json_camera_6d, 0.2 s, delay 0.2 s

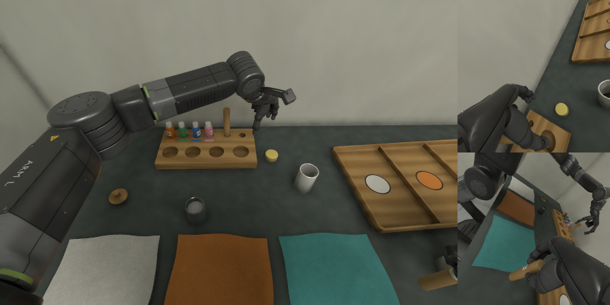R 418 206 358, 0 67 74, -93 -26 24, 15, tips 15 30 124, 24 59 125, 6 61 125, -10 42 56, -22 41 51. L 107 -91 636, 0 67 74, -59 60 -54, 79, tips 15 0 124, 24 -94 125, 6 -94 125, -10 -40 66, -21 -39 60. Base. Head 3 46. Camera 594, 0 -67 -74
{"right": {"position": [0.418, 0.206, 0.358], "rotation": [-0.355, 0.693, -0.627, -0.935, -0.261, 0.241], "gripper": 0.015, "thumb": [0.015, 0.030, 0.124], "index": [0.024, 0.059, 0.125], "middle": [0.006, 0.061, 0.125], "ring": [-0.010, 0.042, 0.056], "little": [-0.022, 0.041, 0.051]}, "left": {"position": [0.107, -0.091, 0.636], "rotation": [0.804, 0.440, -0.400, -0.595, 0.597, -0.539], "gripper": 0.079, "thumb": [0.015, 0.000, 0.124], "index": [0.024, -0.094, 0.125], "middle": [0.006, -0.094, 0.125], "ring": [-0.010, -0.040, 0.066], "little": [-0.021, -0.039, 0.060]}, "base": [0.000, 0.000, 0.000], "head": [0.050, 0.800]}

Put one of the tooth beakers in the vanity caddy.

{"right": {"position": [0.418, 0.197, 0.348], "rotation": [-0.355, 0.692, -0.628, -0.935, -0.260, 0.241], "gripper": 0.001, "thumb": [0.017, 0.048, 0.118], "index": [0.022, 0.050, 0.122], "middle": [0.006, 0.052, 0.121], "ring": [-0.010, 0.042, 0.056], "little": [-0.021, 0.041, 0.051]}, "left": {"position": [0.169, -0.043, 0.611], "rotation": [0.726, 0.506, -0.466, -0.687, 0.536, -0.490], "gripper": 0.079, "thumb": [0.015, 0.000, 0.124], "index": [0.024, -0.094, 0.125], "middle": [0.006, -0.094, 0.125], "ring": [-0.010, -0.040, 0.066], "little": [-0.021, -0.039, 0.060]}, "base": [0.000, 0.000, 0.000], "head": [0.050, 0.800]}
